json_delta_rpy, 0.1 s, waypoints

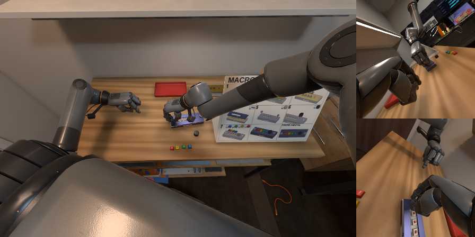R 447 188 44, 0 0 -100, -4 100 0, 7, tips 17 36 123, 25 60 124, 6 58 124, -14 43 56. L 420 359 66, 25 -47 -85, -40 75 -53, 0, tips 23 -44 81, 23 -47 124, 6 -44 75, -13 -41 67. Head 22 56. Camera 116 27 596, 52 21 -83, 37 -93 0

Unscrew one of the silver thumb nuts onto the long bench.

{"right": {"position": {"x": 0.5, "y": -0.8, "z": -2.1}, "grip": 0.00, "thumb": {"thumb_x": 0.0, "thumb_y": 6.0, "thumb_z": -2.0}, "index": {"index_x": 0.0, "index_y": -5.2, "index_z": -1.4}, "middle": {"middle_x": 0.0, "middle_y": -2.1, "middle_z": -1.0}, "ring": {"ring_x": 0.2, "ring_y": 0.1, "ring_z": 0.0}}, "left": {"position": {"x": -0.2, "y": 0.1, "z": 0.3}, "rotation": {"roll": 0.7, "pitch": 0.5, "yaw": 0.1}, "thumb": {"thumb_x": 0.1, "thumb_y": 0.3, "thumb_z": 0.0}, "index": {"index_x": 0.2, "index_y": 0.6, "index_z": -0.2}, "middle": {"middle_x": 0.0, "middle_y": 0.4, "middle_z": 0.5}, "ring": {"ring_x": 0.0, "ring_y": 0.0, "ring_z": -0.1}}, "head": {"pan": -0.4, "tilt": 0.0}}
